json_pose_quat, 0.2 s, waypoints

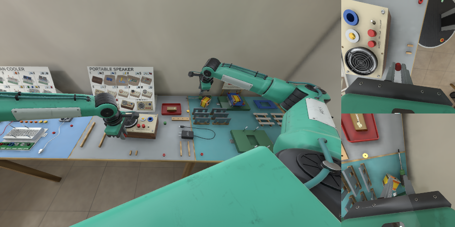R 642 -430 142, 35 -13 -93, 88 -30 37, 30. L 481 91 115, 0 0 -100, -91 42 0, 17. Base. Head -20 49. Camera 128 -27 611, 62 -23 -75, -34 -94 0
{"right": {"position": [0.642, -0.430, 0.142], "rotation": [0.157, 0.799, 0.570, 0.107], "gripper": 0.030}, "left": {"position": [0.481, 0.091, 0.115], "rotation": [0.001, 0.539, -0.842, 0.000], "gripper": 0.017}, "base": [0.000, 0.000, 0.000], "head": [-0.351, 0.849]}

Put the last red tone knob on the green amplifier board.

{"right": {"position": [0.642, -0.431, 0.141], "rotation": [0.158, 0.799, 0.570, 0.107]}, "left": {"position": [0.503, -0.002, 0.127], "rotation": [0.002, 0.540, -0.842, 0.001], "gripper": 0.008}, "head": [-0.352, 0.849]}
